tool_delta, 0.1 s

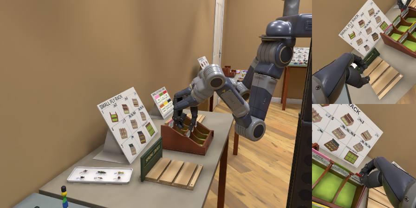R 125 419 1412, -12 99 5, -91 -13 38, 0, tips 15 40 124, 24 52 125, 6 53 125, -10 43 56, -22 42 51. L 114 357 980, 0 100 0, 81 0 -59, 24, tips 15 -27 124, 23 -66 126, 7 -66 125, -10 -40 66, -22 -39 59. Base. Camera 576, 0 26 96, 100 0 0

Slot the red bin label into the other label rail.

R501500506501499501500t502516494i498492497m499492496r500500500l501499501 L500500500500500500501t500501500i499499500r500500499l500500500 B500500500
